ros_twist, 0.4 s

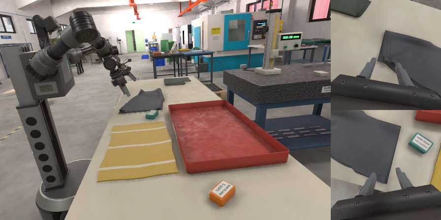R 494 -222 129, 33 10 -94, 28 -96 0, 55. L 589 206 130, 64 -10 -77, -15 -99 0, 55. Base. Camera 460 -1432 444, 21 91 -35, 97 -25 -7

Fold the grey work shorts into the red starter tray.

right_twist: {linear: {x: 0.000, y: 0.000, z: 0.001}, angular: {x: 0.00, y: 0.00, z: 0.00}}
right_gripper: {position: 0.055}
left_twist: {linear: {x: 0.000, y: 0.000, z: 0.000}, angular: {x: 0.00, y: 0.00, z: 0.00}}
left_gripper: {position: 0.055}
cmd_vel: {linear: {x: 0.071, y: 0.001}, angular: {z: 0.059}}
